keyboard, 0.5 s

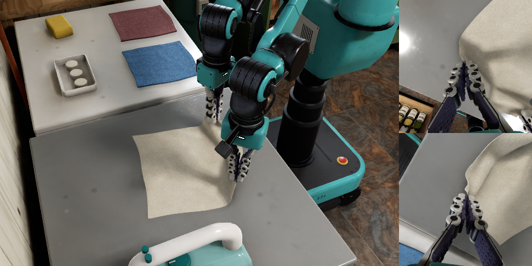R 44 687 757, 0 100 -4, -63 -3 -78, 2. L 92 687 569, -2 100 0, -93 -2 38, 1. Camera 746, 1 70 71, 100 -1 0

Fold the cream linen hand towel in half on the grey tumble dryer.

R> a38 r38 s7 k5 e17 l1 x2 L> a37 r38 s8 q17 j2 x1
